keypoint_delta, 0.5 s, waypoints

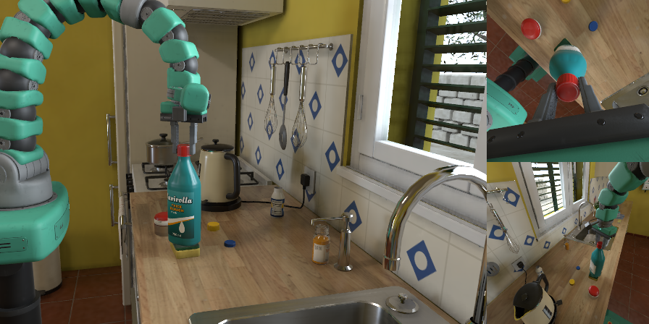R -148 211 1081, 0 100 0, 98 0 -19, 34. Camera 496, 1 22 98, 100 -3 0

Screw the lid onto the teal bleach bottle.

R521460506510500496491500502
